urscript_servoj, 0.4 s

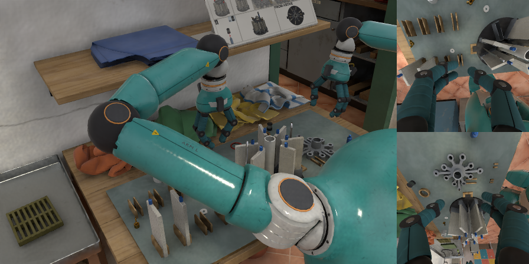R joints 98 94 -48 117 118 -90 -128, 428 -251 188, 0 26 -97, -100 0 0, 69, tips 0 -44 146, 12 42 147, -12 43 146. L joints 138 75 -79 116 -61 95 -27, 412 159 236, 1 0 -100, -17 -99 0, 17, tips 0 18 145, 12 -17 146, -12 -17 147. Torso joints 380. Base. Camera -257 574 753, 74 -41 -53, -51 -86 -6
servoj([1.7137, 1.6332, -0.8444, 2.0376, 2.0520, -1.5719, -2.2259]) # right
rq_move(115) # right
set_thumb([0.000, -0.044, 0.146]) # right
set_index([0.012, 0.042, 0.147]) # right
set_middle([-0.012, 0.043, 0.146]) # right
servoj([2.4091, 1.3042, -1.3870, 2.0259, -1.0582, 1.6642, -0.4713]) # left
rq_move(220) # left
set_thumb([0.000, 0.018, 0.145]) # left
set_index([0.012, -0.017, 0.146]) # left
set_middle([-0.012, -0.017, 0.147]) # left
set_torso([0.380])
set_base([0.000, 0.000, 0.0000])

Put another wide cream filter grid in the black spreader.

servoj([1.7179, 1.6332, -0.8424, 2.0371, 2.0530, -1.5759, -2.2239]) # right
rq_move(114) # right
set_index([0.012, 0.043, 0.147]) # right
servoj([2.3720, 1.5790, -1.3825, 2.1569, -1.0563, 1.6999, -0.5249]) # left
set_thumb([0.000, 0.017, 0.145]) # left
set_index([0.012, -0.016, 0.146]) # left
set_torso([0.379])
